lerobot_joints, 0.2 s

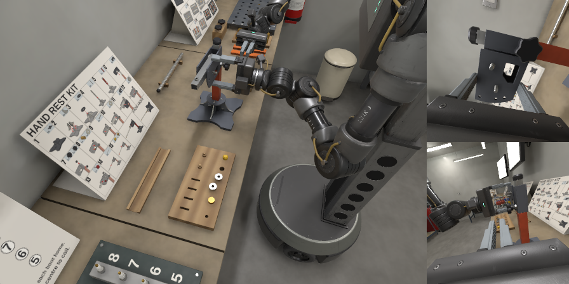R joints 58 37 -103 96 12 31 -124, 468 -10 226, 1 100 0, 100 -1 1, 10. L joints 3 13 -50 119 58 -19 -101, 524 162 250, 100 6 2, 1 0 -100, 85. Torso joints 877. Base. Camera 295 856 771, 20 -61 -77, -95 -33 1
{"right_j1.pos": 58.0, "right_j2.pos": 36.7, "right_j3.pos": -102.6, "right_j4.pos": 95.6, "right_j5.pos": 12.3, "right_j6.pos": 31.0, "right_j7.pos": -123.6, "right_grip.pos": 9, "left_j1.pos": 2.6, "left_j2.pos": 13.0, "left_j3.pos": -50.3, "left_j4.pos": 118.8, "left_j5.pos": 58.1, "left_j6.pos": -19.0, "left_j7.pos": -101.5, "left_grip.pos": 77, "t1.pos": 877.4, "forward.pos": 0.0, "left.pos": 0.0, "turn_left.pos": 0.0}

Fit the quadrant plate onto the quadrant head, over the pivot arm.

{"right_j1.pos": 58.0, "right_j2.pos": 36.7, "right_j3.pos": -102.6, "right_j4.pos": 95.6, "right_j5.pos": 12.3, "right_j6.pos": 31.0, "right_j7.pos": -123.6, "right_grip.pos": 9, "left_j1.pos": 2.4, "left_j2.pos": 12.6, "left_j3.pos": -50.3, "left_j4.pos": 118.9, "left_j5.pos": 58.5, "left_j6.pos": -18.7, "left_j7.pos": -102.1, "left_grip.pos": 91, "t1.pos": 877.5, "forward.pos": 0.1, "left.pos": 0.0, "turn_left.pos": 0.0}
